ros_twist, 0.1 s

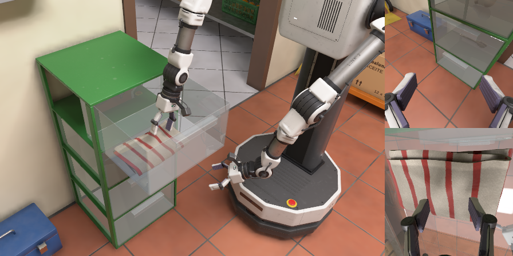R 644 -219 738, 31 1 -95, -95 0 -31, 63. L 508 -74 498, 55 -70 -45, -79 -61 0, 96. Camera 1257 534 1580, -54 -53 -65, -72 69 4

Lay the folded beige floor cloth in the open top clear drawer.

right_twist: {linear: {x: -0.134, y: 0.005, z: 0.012}, angular: {x: 0.00, y: -0.10, z: 0.01}}
right_gripper: {position: 0.072}
left_twist: {linear: {x: 0.000, y: 0.000, z: 0.000}, angular: {x: 0.00, y: 0.00, z: 0.00}}
left_gripper: {position: 0.096}
